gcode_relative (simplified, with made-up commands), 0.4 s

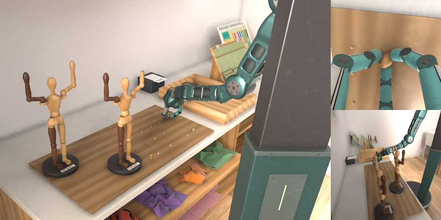R 481 301 36, 38 15 -91, -85 -33 -40, 18, tips 0 -16 152, 15 8 153, -16 9 152. Base. Camera -921 451 785, 88 -9 -46, -7 -100 6

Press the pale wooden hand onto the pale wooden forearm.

G91 G1 X-0.1 Y0.0 Z17.1 A0.0 B0.0 C0.0 S0.0
M100 (thumb) 0.0 12.5 -7.7
M100 (index) -16.9 -9.6 -12.2
M100 (middle) 16.6 -9.4 -11.5
